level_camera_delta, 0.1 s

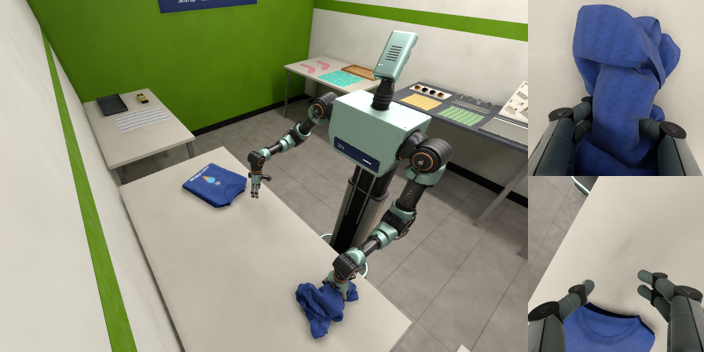R -44 993 982, -1 100 0, -24 0 -97, 60, tips 0 -39 146, 12 38 147, -12 38 147. L 293 1069 442, -1 100 0, 59 1 -81, 14, tips 0 15 143, 12 -16 145, -12 -17 145. Base. Camera 1895, 0 67 75, 100 0 0

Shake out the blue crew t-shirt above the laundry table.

R500500500500500500499t500501500i500500500m500500500 L496460499501501506486t500475487i500520492m500520492 B500500500
